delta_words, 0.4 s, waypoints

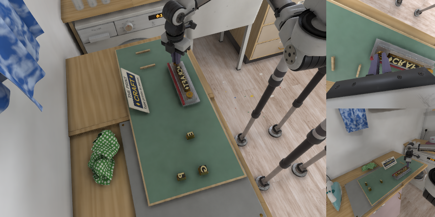R -1 688 676, 0 100 0, 76 0 -65, 9. Base. Camera 1624, -7 84 53, 100 8 0

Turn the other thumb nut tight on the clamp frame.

R up 3 ccw 12 open 1
